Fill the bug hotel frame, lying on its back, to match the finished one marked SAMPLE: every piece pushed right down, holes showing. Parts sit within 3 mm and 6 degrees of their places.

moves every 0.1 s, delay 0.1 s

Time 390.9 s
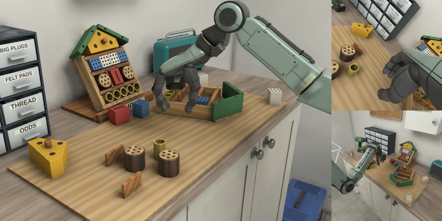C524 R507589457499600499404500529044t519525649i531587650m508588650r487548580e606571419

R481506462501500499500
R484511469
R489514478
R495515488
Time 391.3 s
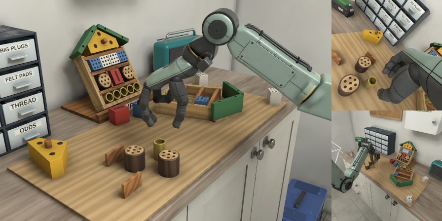C524 R500593441501600501404500529044t519525649i531587650m508588650r487548580e605571414

R498511496
R500506500
hold
R500500500
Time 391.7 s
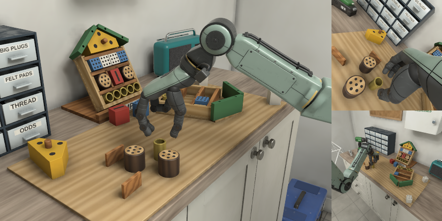C524 R499597439500600500404500529044t519525649i531587650m508588650r487548580e606572413

hold
R500503498
R499509494
R498513493
R498513496
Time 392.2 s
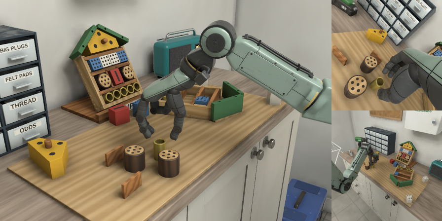C524 R499599438500600500404500529044t519525649i531587650m508588650r487548580e607572413

R499509498
hold
hold
hold
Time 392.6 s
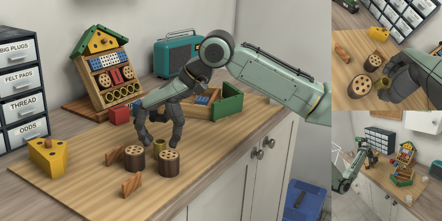C524 R498603436500600500404500529044t519525649i531587650m508588650r487548580e608572412

Rt500503500i500497500m500497500
Rt500505500i500495500m500495500
Rm500495500
Rt500504500i500495500m500495500
Rt500504500i500495500m500495500
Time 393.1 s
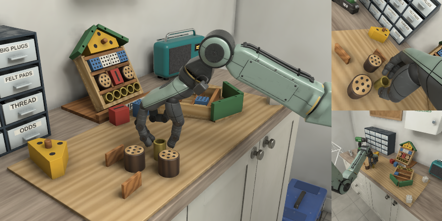C524 R498603436500600500404500529033t519529649i531582650m508582650r487548580e608572412

Rt500504500i500495500m500495500
Rt500504500i500495500m500495500
Rt500504500i500495500m500495500
Rt500500499i499500500m500499500
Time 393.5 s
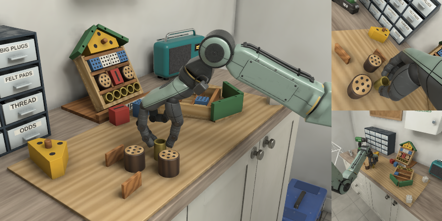C524 R498603436500600500404500529025t519533649i531576650m508576650r487548580e608572412

Rt501509498i499497499m500497498r500501499
Rt502518495i498493497m499493496r500500496
Rt502523494i498489497m499490496
R500495500r500500496
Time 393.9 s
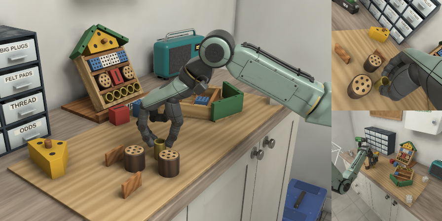C524 R498603436500600500404500529022t520535648i531576650m508576649r487548577e608572412

R500484501i499489497r500500497
R501473507i499488496m500490496r500500497
R502465517r500500497
R503466530
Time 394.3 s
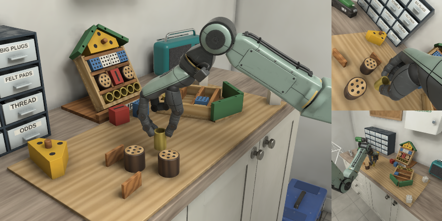C524 R499594438500600500404500528021t520535648i531576650m508575649r487548573e606572413

R504472542r500501497
R506481549
R506488551r500501497
R506493550
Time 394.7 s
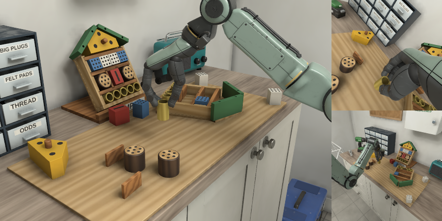C524 R500583457500600500404500528021t520535648i531576650m508575649r487549570e599569420

R505496548
R505498541r500502499
R504500532
R503500520
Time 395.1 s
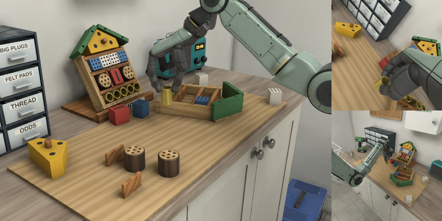C524 R502582479500600500404500528021t519535648i531576650m508575649r487551568e594565432

R501500508
hold
hold
hold
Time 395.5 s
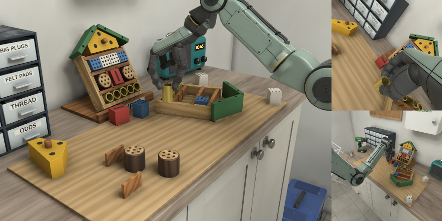C524 R502582481500600500404500529021t519535648i531576650m508575649r487552568e594565433

hold
R501500500
R502500498 B501500500
R503499497 B504500500
R504500496 B506500500
